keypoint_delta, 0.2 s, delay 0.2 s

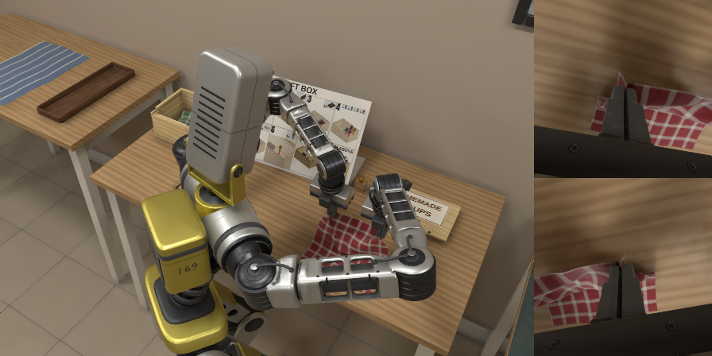R 310 1030 916, 10 98 17, 84 0 -54, 2. L 182 1029 996, 11 98 18, 84 0 -54, 2. Base. Camera 1150, 0 67 74, 100 0 0

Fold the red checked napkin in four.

R517534529505500496497500501 L518534531496500500504501495 B500500500
